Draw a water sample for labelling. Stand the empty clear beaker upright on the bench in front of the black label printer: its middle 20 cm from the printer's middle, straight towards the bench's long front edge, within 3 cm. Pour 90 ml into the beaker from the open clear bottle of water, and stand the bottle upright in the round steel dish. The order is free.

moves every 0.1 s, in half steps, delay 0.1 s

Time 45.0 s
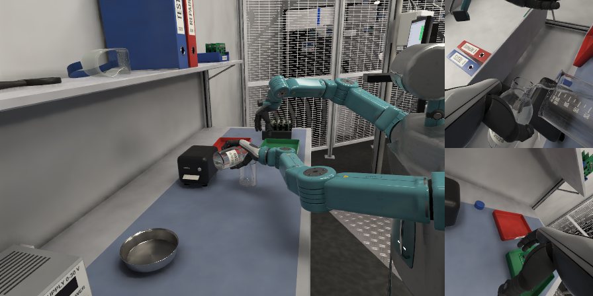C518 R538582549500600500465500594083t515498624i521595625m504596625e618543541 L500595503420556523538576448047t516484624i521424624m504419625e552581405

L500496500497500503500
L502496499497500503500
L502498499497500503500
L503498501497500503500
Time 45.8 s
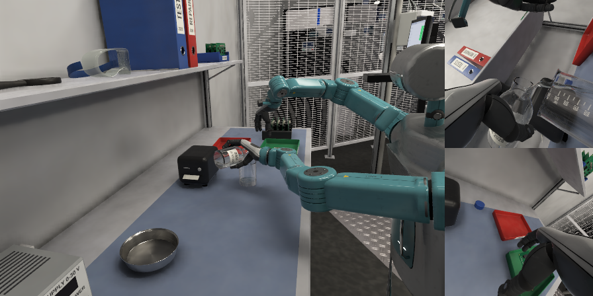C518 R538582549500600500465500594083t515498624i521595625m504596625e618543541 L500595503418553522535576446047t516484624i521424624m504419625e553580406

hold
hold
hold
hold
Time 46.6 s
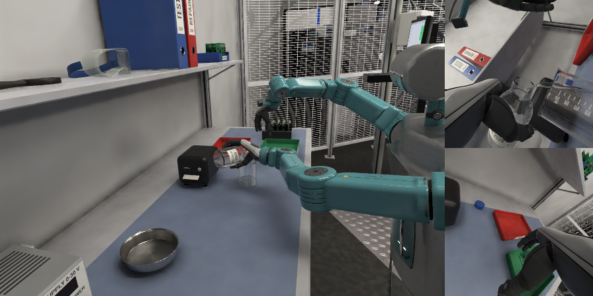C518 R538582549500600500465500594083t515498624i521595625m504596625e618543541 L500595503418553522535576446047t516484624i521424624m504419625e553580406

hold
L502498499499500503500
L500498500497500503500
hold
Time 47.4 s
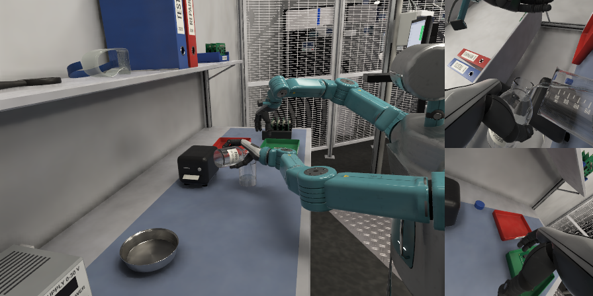C518 R538582549500600500465500594083t515498624i521595625m504596625e618543541 L500594503417552521534576444047t514484624i521424624m504419625e553580406

hold
hold
L503498501499500503500
L503498501497500503500
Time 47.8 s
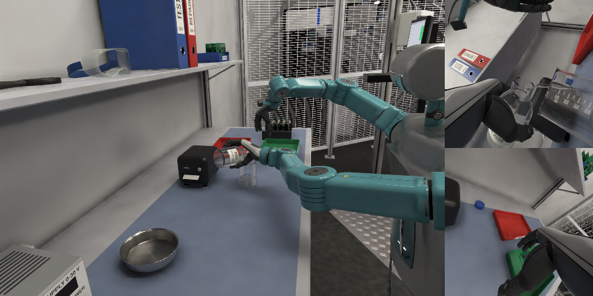C518 R538582549500600500465500594083t515498624i521595625m504596625e618543541 L500594503417552521534576444047t514484624i521424624m504419625e553580406

L502498499497500503500
L500498500497500503500
L500498500497500503500
hold
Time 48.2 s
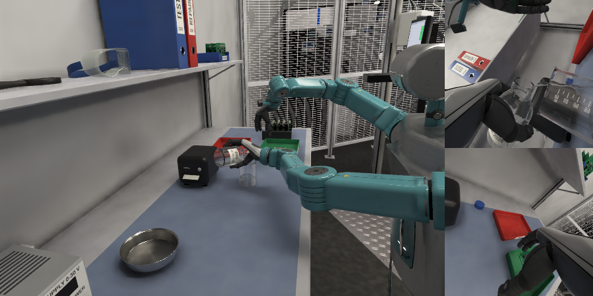C518 R538582549500600500465500594083t515498624i521595625m504596625e618543541 L500594503416550520532576443047t515484624i521424624m504419625e553580406

L500498500501500497500
L499500498507500491500
L499504496515500482500
L499504496519500476500
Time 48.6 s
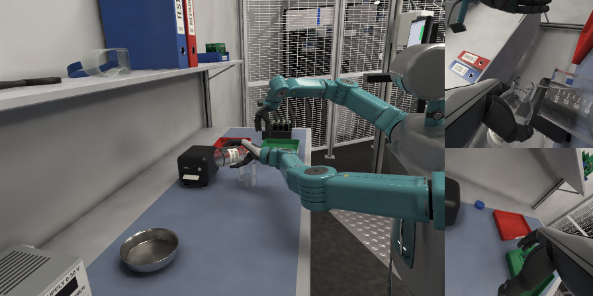C518 R538582549500600500465500594083t515498624i521595625m504596625e618543541 L500595503418553521535576445047t514484624i521424624m504419625e552581405

L499504498517500477500
L499502498513500483500
L500500500507500491500
hold
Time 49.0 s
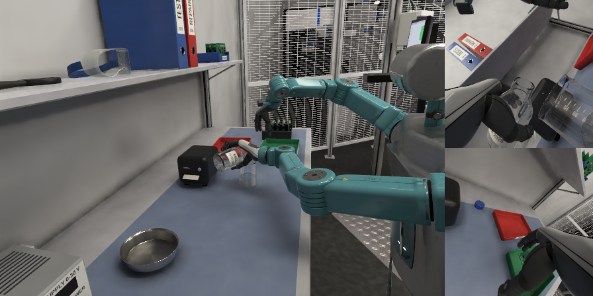C518 R538582549500600500465500594083t515498624i521595625m504596625e618543541 L500596503426562528546576454047t514484624i521424624m504419625e552582404

L500498500
hold
Lt503471494
hold
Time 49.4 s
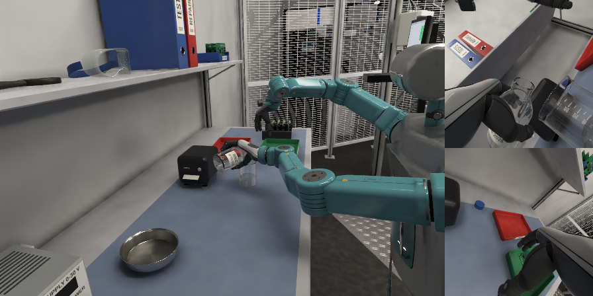C518 R538582549500600500465500594083t515498624i521595625m504596625e618543541 L500596503426562528546576454047t515484624i521424624m504419625e552582404

hold
hold
hold
hold
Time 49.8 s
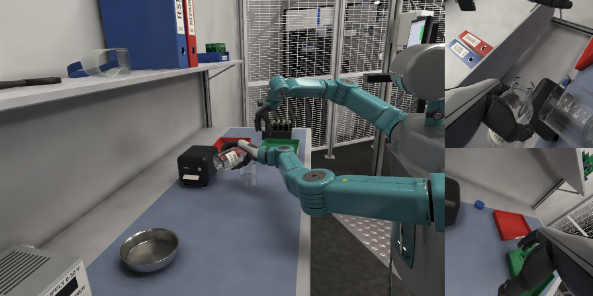C518 R538582549500600500465500594083t515498624i521595625m504596625e618543541 L500596503426562528546576454047t516484624i521424624m504419625e552582404

hold
hold
hold
hold
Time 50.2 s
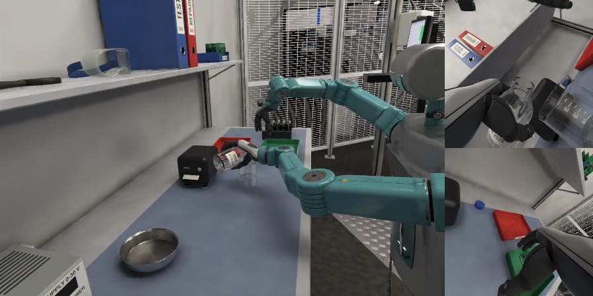C518 R538582549500600500465500594083t515498624i521595625m504596625e618543541 L500596503426562528546576454047t516484624i521424624m504419625e552582404

hold
hold
L499496498504500494500
L499494496508500488500
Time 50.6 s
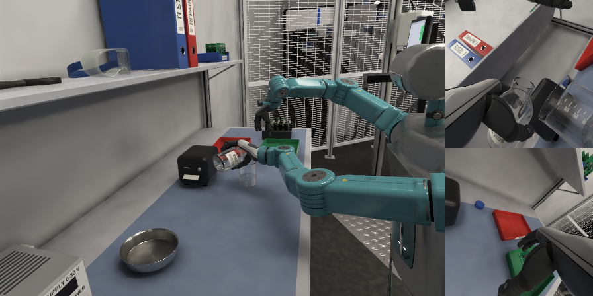C518 R538582549500600500465500594083t515498624i521595625m504596625e618543541 L500596503427562528546576454047t516484624i521424624m504419625e552582404

L496492495513500483500
L494490496518500479500e490486489
L491488493520500473500e484476487
L489486487522500473500e482476479
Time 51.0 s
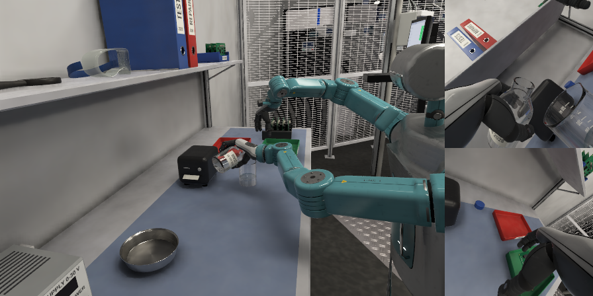C518 R538582549500600500465500594083t515498624i521595625m504596625e618543541 L499595502434567534555574461047t516484624i521424624m504420625e550581403

L480488469524498472500e474484463
L469490452526496471500e465484447
L455492429524494474500e461490429
L449492412523492476500t500471494i500514498e464504415
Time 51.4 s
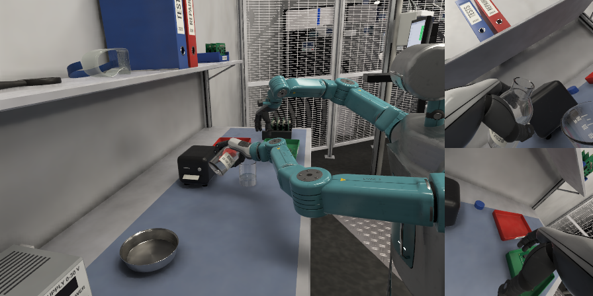C518 R538582549500600500465500594083t515498624i521595625m504596625e618543541 L494593495449573547572565476047t516484624i521424624m504419625e543577391

L445494403521492477500e469512409
L443494404522492479500e476514411
L444494406524492478500e483516414
L446494405524492478500e489520419
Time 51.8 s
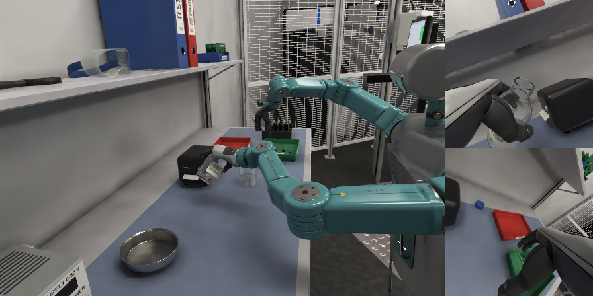C518 R538582549500600500465500594083t515498624i521595625m504596625e618543541 L483592476458571556583556491047t514484624i521424624m504419625e537580373

L445492403522492479500e495516423
L443494404522490479500e498510426
L443494404522490479500e500502430
L445496403522492479500t503471494m501515496e503500433
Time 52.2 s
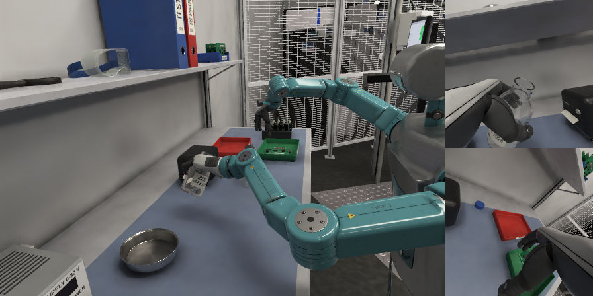C518 R538582549500600500465500594083t515498624i521595625m504596625e618543541 L471590456465567566591542505047t514484624i521424624m504419625e537583357

L443494404522492479500e505496438
L446494405522492479500e507494444
L446494405522492479500e507492449
L446496405522490479500e507490455
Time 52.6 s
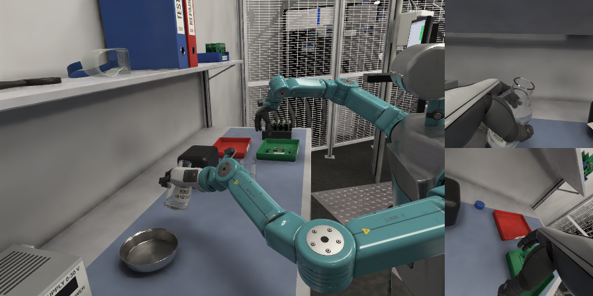C518 R538582549500600500465500594083t515498624i521595625m504596625e618543541 L459589436471560574595525516047t514484624i521424624m505419625e538582344

L446500407522490479500e507490461
L450506412520492480500e508492469
L457516424517494483500e507498478
L468524442515494488500e505504485
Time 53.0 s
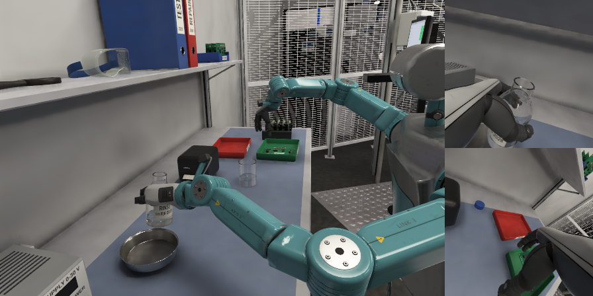C518 R538582549500600500465500594083t515498624i521595625m504596625e618543541 L448590418475552582597508524047t514484624i521424624m505419625e539580338

L477528460510496492500
L485522476506498493500t504471494
L493512488
hold
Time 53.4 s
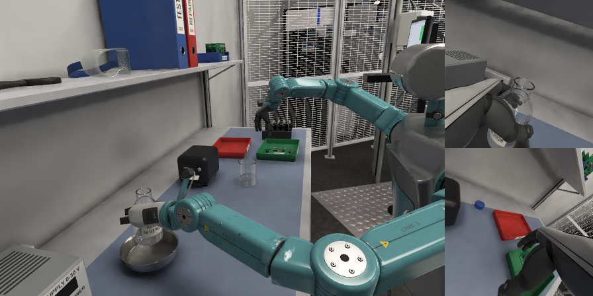C518 R538582549500600500465500594083t515498624i521595625m504596625e618543541 L444595410476548585596500527047t515484624i521424624m505419625e540582337

hold
hold
hold
hold
